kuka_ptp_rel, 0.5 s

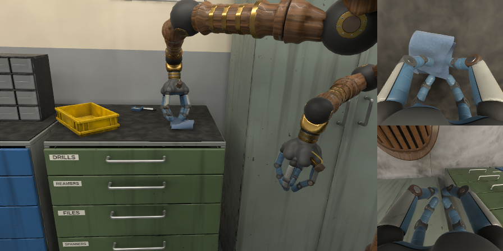R joints -10 70 -110 118 52 -83 90, 271 229 867, 13 12 -98, 70 70 18, 20, tips 0 -20 179, 20 0 179, 0 20 179, -19 0 179. L joints 56 96 -119 62 112 -82 -35, 683 621 985, -25 -4 -97, -80 57 18, 50, tips 0 35 179, 35 0 179, 0 -34 179, -35 0 179. Torso joints 403. Camera -518 647 1344, 95 -7 -31, -6 -100 3

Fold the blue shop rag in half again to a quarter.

R: PTP_REL {A1 -0.04, A2 -0.03, A3 -0.02, A4 0.01, A5 -0.06, A6 -0.04, A7 0.08}
R: GRIP(20.9)
L: PTP_REL {A1 7.45, A2 6.09, A3 2.23, A4 14.90, A5 -1.66, A6 8.00, A7 2.99}
L: GRIP(50.4)
